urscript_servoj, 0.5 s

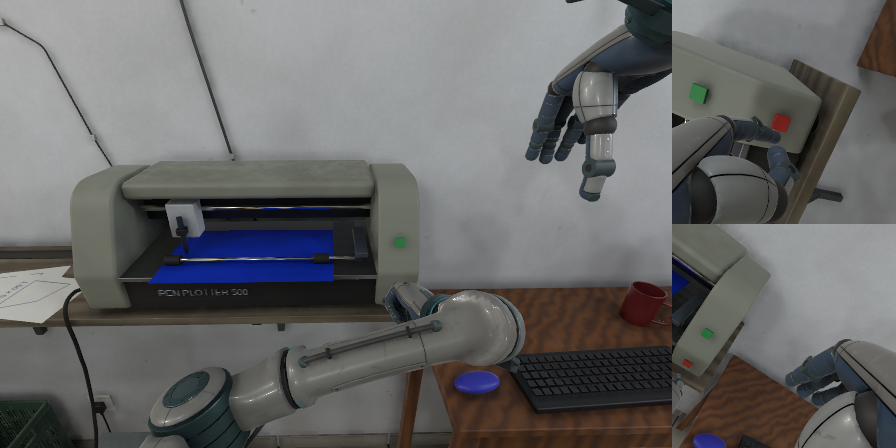R joints 170 21 39 70 -11 -94 50, 518 -148 386, 0 0 -100, 100 8 0, 93, tips 15 -10 122, 21 103 119, 4 105 123, -13 105 119, -28 101 98. L joints 79 7 111 88 -47 153 164, 595 -2 64, 16 50 -85, -98 -5 -22, 0, tips 33 -78 95, 30 -117 112, 5 -29 74, -8 -26 68, -19 -28 64. Torso joints 781. Camera 141 17 488, 88 17 -44, 19 -98 0
servoj([2.9606, 0.3751, 0.6777, 1.2188, -0.1893, -1.6486, 0.8698]) # right
rq_move(0) # right
set_thumb([0.015, -0.010, 0.122]) # right
set_index([0.021, 0.103, 0.119]) # right
set_middle([0.004, 0.105, 0.123]) # right
set_ring([-0.013, 0.105, 0.119]) # right
set_little([-0.028, 0.101, 0.098]) # right
servoj([1.3851, 0.1192, 1.9294, 1.5277, -0.8264, 2.6656, 2.8591]) # left
rq_move(255) # left
set_thumb([0.033, -0.078, 0.095]) # left
set_index([0.030, -0.117, 0.112]) # left
set_middle([0.005, -0.029, 0.074]) # left
set_ring([-0.008, -0.026, 0.068]) # left
set_little([-0.019, -0.028, 0.064]) # left
set_torso([0.781])

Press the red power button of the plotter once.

servoj([2.9572, 0.3710, 0.6788, 1.2074, -0.1847, -1.6550, 0.8690]) # right
servoj([1.7631, 0.2221, 1.6717, 1.7427, -0.4713, 2.8620, 3.0040]) # left
set_thumb([0.033, -0.079, 0.095]) # left
set_index([0.029, -0.111, 0.115]) # left
set_ring([-0.008, -0.026, 0.069]) # left
set_little([-0.018, -0.028, 0.064]) # left
set_torso([0.779])
